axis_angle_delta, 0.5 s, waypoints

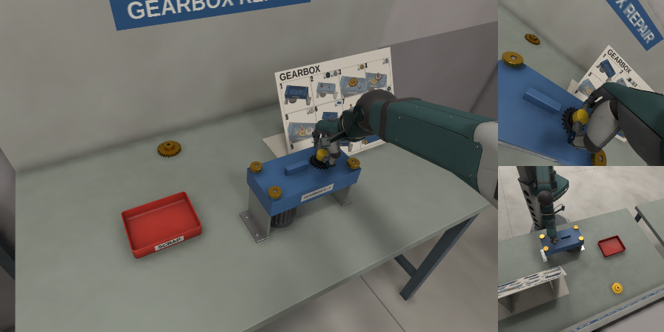R 481 -435 168, 0 0 -100, 68 -73 0, 11, tips 17 28 106, 18 65 108, 6 44 69. Base. Camera 363 178 699, 33 -64 -69, -88 -48 3

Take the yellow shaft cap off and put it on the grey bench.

position: -0.3 -0.1 1.7; rotation: -0.88 0.36 -0.30 0.1; gripper: 0.0; thumb: 0.1 0.8 -0.3; index: 0.2 -0.9 -0.4; middle: 0.0 0.0 -0.5
base: 0.0 0.0 0.0
